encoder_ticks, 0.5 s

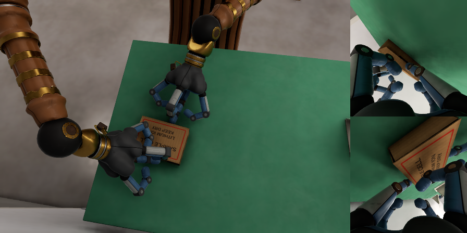R joints 38 56 -96 67 97 -60 -79, 715 -85 49, -8 58 -81, -11 80 59, 15, tips 0 0 178, 34 0 133, 0 35 132, -34 0 132. L joints -23 -13 -13 105 -25 -42 29, 574 -56 35, 77 -24 -60, -57 17 -80, 14, tips 0 0 179, 34 0 132, 0 -34 132, -34 0 132. Torso joints 518. Base. Camera 832 14 708, -37 -9 -93, -16 99 -3
2486,2689,955,2805,3156,1361,1150,15,0,0,178,34,0,133,0,35,132,-34,0,132,1789,1901,1895,3240,1758,1565,2376,14,0,0,179,34,0,132,0,-34,132,-34,0,132,518,0,0,2048

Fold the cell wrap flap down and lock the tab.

2495,2687,950,2820,3149,1363,1159,15,0,0,180,34,0,132,0,35,132,-34,0,133,1789,1903,1895,3236,1757,1568,2378,15,0,0,179,35,0,132,0,-34,132,-34,0,132,518,0,0,2048
